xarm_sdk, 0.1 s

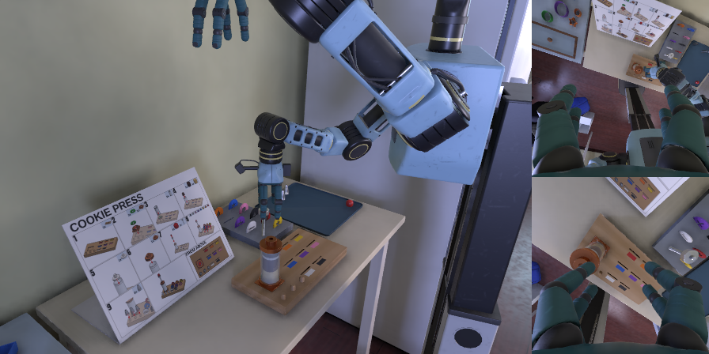R 411 -3 221, 0 0 -100, 39 -92 0, 64, tips 19 -41 131, 19 40 131, -19 40 131, -19 -42 132. L 448 195 669, 0 0 -100, 0 -100 0, 112, tips 19 66 131, 19 -66 131, -19 -66 131, -19 66 131. Base. Camera 120 920 745, 28 -87 -41, -95 -32 2
right.set_servo_cartesian([411.0, -3.0, 221.4, -179.8, -0.2, 23.2])
right.set_gripper_position(490)
right.move_thumb(18.6, -40.8, 131.3)
right.move_index(18.6, 39.7, 131.2)
right.move_middle(-18.6, 40.3, 131.2)
right.move_ring(-18.6, -42.0, 131.6)
left.set_servo_cartesian([448.2, 195.0, 669.2, 179.9, 0.1, 0.1])
left.set_gripper_position(850)
left.move_thumb(18.6, 66.1, 131.0)
left.move_index(18.6, -66.1, 131.0)
left.move_middle(-18.6, -66.1, 131.0)
left.move_ring(-18.6, 66.1, 131.0)
base.move(0.0, 0.0, 0.0)

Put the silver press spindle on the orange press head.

right.set_servo_cartesian([438.0, -63.0, 223.8, -180.1, 0.2, 40.7])
right.set_gripper_position(500)
right.move_thumb(18.6, -41.2, 131.0)
right.move_index(18.6, 40.6, 131.2)
right.move_middle(-18.6, 41.8, 131.2)
right.move_ring(-18.6, -41.5, 131.4)
left.set_servo_cartesian([449.1, 195.0, 668.7, 180.0, 0.1, 0.1])
